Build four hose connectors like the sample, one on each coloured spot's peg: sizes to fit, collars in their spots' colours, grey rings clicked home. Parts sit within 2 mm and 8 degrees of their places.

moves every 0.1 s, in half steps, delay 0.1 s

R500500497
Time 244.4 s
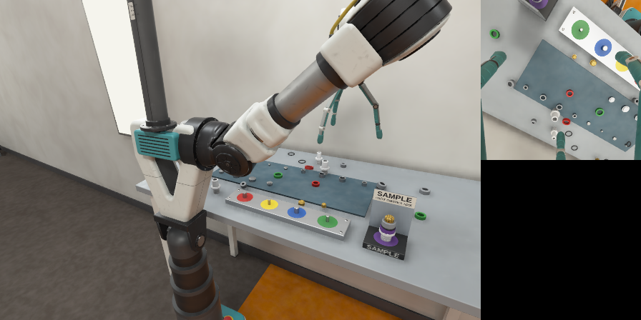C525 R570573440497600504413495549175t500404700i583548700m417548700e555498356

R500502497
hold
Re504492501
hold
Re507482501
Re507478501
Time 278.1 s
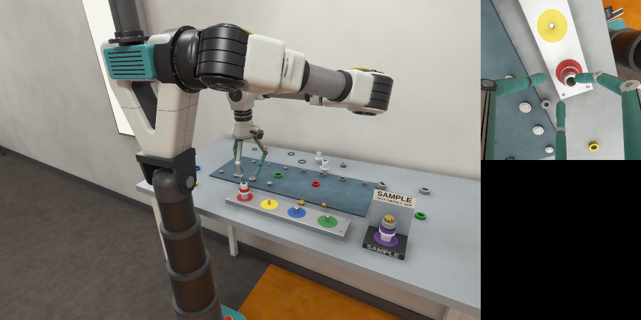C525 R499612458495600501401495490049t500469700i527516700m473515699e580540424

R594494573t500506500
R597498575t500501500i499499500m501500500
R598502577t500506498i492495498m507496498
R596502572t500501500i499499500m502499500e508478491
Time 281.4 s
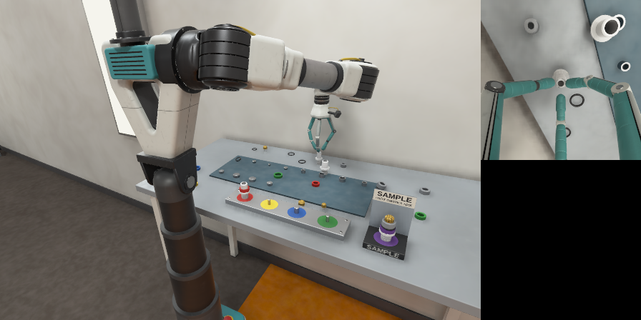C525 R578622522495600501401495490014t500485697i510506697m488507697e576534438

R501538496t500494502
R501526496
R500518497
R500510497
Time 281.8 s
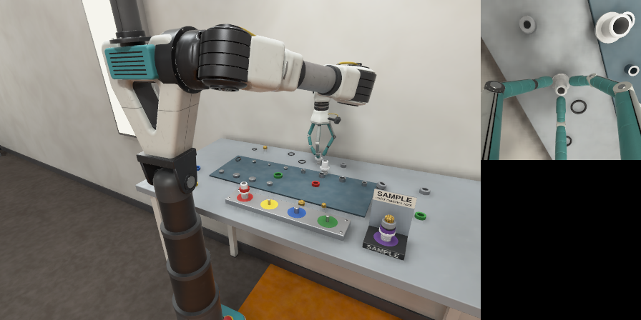C525 R578628522495600501401495490030t500479700i518511700m481511699e575537439

hold
R500502497
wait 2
Rt500506500i495497500m504497500
hold
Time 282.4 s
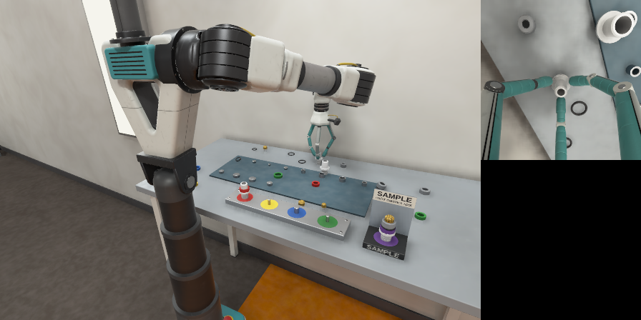C525 R578629522495600501401495490030t500479700i518511700m481511699e574538439

Rt500506500i495497500m504497500
Rt500504500i496498500m504498500
Rt500505498i495497498m505498498
Rt500510496i487492495m512493495
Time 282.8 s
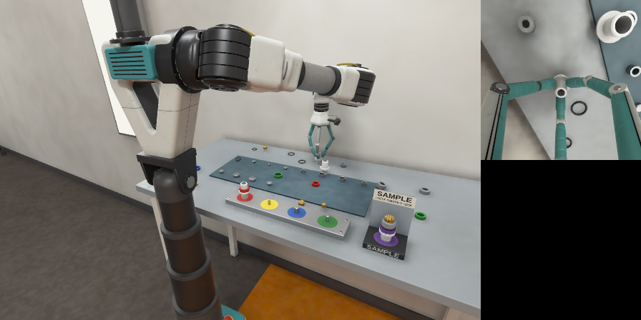C525 R578629522495600501401495490017t500486700i513508700m486508699e574538439

Rt500510496m512493495
Ri487492495m513493495
hold
hold
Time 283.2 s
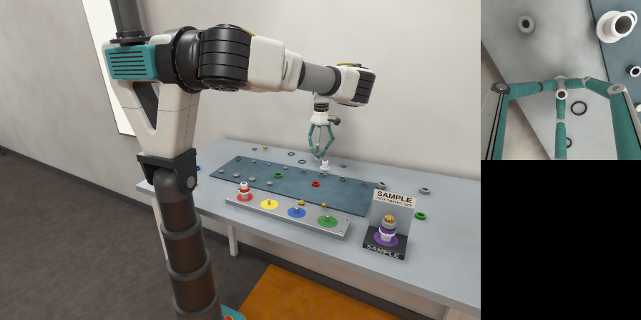C525 R578629522495600501401495490013t500488698i511506699m488507699e574538439

R500492497i487493495m513492495
R501480499t500509497
R503460497i486493494
R501444496m514492495
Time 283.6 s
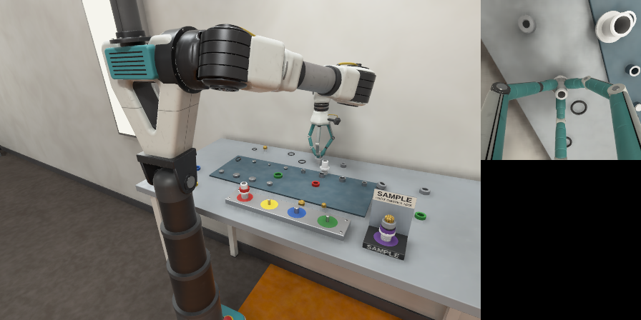C525 R578628522495600501401495490013t500488698i511506699m488507699e575537439

R500424494
R498410490
R493412463
R487428434t500510497m515492494e536464440
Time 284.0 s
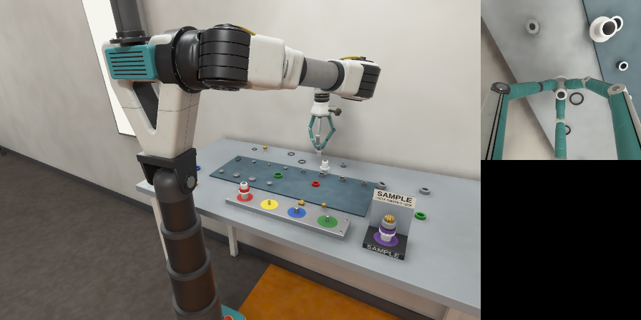C525 R578617522495600501401495490013t500488698i510507699m487507699e577533437

R485454404i486492495m516492494
R482476386t500512496i484491493m518491493
R479490378t500513495i483490492m519490492
R478496374
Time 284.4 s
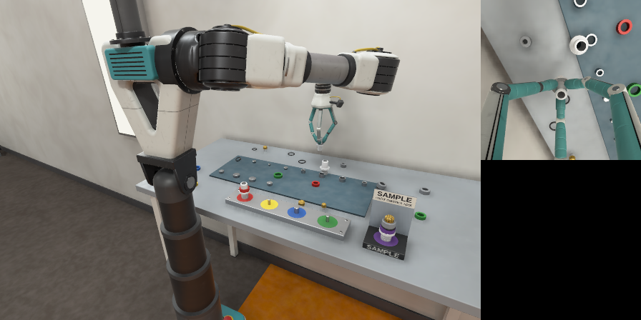C525 R576608510496600502401496490013t500488698i510507699m488507699e583528425

R476498372t500512496i483490493
R476498372i482490492m520489491
R478500374t500513495i482489492
R479502375
